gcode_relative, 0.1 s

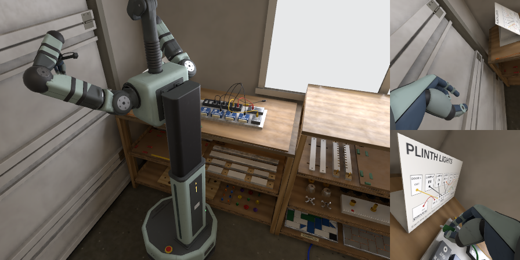R 404 -384 227, 10 0 -100, 36 -93 4, 2, tips 14 29 105, 13 49 105, 6 38 53, -9 36 47. L 435 246 501, 0 0 -100, -93 36 0, 11, tips 13 -23 105, 13 -56 105, 5 -36 62, -8 -34 55. Base. Camera -792 718 996, 53 -61 -58, -77 -64 -3

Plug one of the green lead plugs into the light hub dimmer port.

T1 G91 G1 X-8.9 Y-9.9 Z0.9 A-1.0 B2.4 C0.3 S0.0
T2 G91 G1 X0.0 Y-0.3 Z0.1 A0.0 B0.0 C0.0 S10.7
